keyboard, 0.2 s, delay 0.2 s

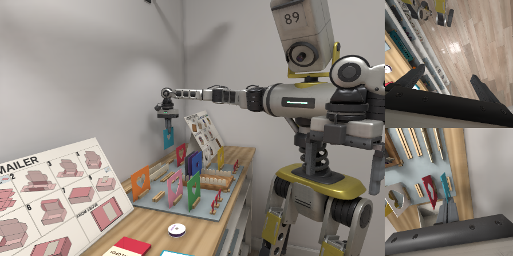R -140 240 1296, -1 100 0, -94 0 35, 1. L 296 189 451, 0 100 0, 54 0 -84, 110. Base. Camera 441, 0 17 98, 100 2 0

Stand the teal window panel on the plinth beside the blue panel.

R> d13 r20 s22 x1
